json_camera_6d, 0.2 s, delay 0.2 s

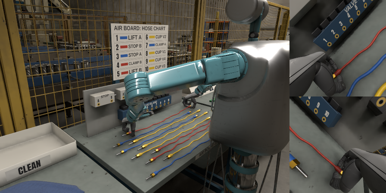R 329 87 1525, 0 95 31, -74 -21 64, 9, tips 18 30 107, 18 65 108, 6 44 74. L -86 213 1131, 0 95 30, 61 24 -75, 10, tips 17 -29 106, 18 -65 107, 6 -43 74. Base. Camera 541, 0 -95 -30
{"right": {"position": [0.329, 0.087, 1.525], "rotation": [-0.669, 0.224, -0.709, -0.743, -0.207, 0.636], "gripper": 0.009, "thumb": [0.018, 0.030, 0.107], "index": [0.018, 0.065, 0.108], "middle": [0.006, 0.044, 0.074]}, "left": {"position": [-0.086, 0.213, 1.131], "rotation": [0.792, -0.184, 0.582, 0.610, 0.240, -0.755], "gripper": 0.010, "thumb": [0.017, -0.029, 0.106], "index": [0.018, -0.065, 0.107], "middle": [0.006, -0.043, 0.074]}, "base": [0.000, 0.000, 0.000]}

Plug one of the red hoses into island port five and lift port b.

{"right": {"position": [0.329, 0.088, 1.525], "rotation": [-0.669, 0.224, -0.709, -0.744, -0.206, 0.636], "gripper": 0.002, "thumb": [0.018, 0.035, 0.107], "index": [0.018, 0.060, 0.108], "middle": [0.006, 0.044, 0.074]}, "left": {"position": [-0.086, 0.214, 1.131], "rotation": [0.792, -0.183, 0.582, 0.610, 0.239, -0.755], "gripper": 0.003, "thumb": [0.017, -0.034, 0.106], "index": [0.018, -0.059, 0.108], "middle": [0.006, -0.044, 0.074]}, "base": [0.000, 0.000, 0.000]}
